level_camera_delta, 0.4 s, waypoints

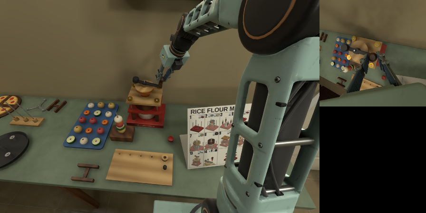R 11 408 586, -30 90 32, 90 15 41, 29. Base. Head 4 46. Camera 706, 0 72 69, 100 0 0

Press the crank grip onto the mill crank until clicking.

R496502500499500496490 B500500500
